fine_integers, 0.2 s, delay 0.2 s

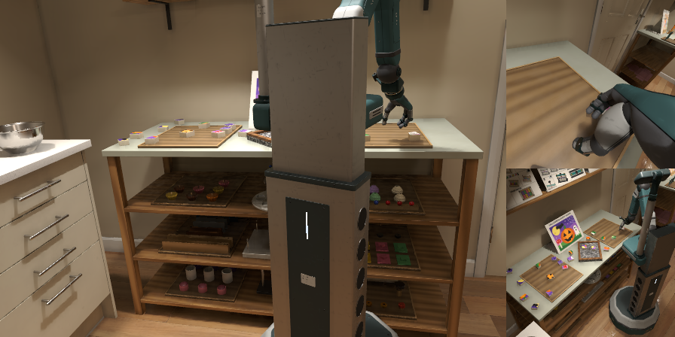R 476 -31 78, 17 41 -90, 70 -69 -18, 49, tips 15 15 124, 21 79 125, 4 79 125. Base. Camera -1020 -471 402, 76 57 -31, 58 -81 -6
47635,-3078,7753,-25823,-10203,-4517,4896,1515,1477,12414,2097,7853,12529,442,7893,12533,0,0,0

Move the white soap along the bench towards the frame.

48103,-11406,6639,-27091,-8500,-5706,4924,1478,1429,12454,2104,7788,12529,442,7895,12529,-1,1,-1
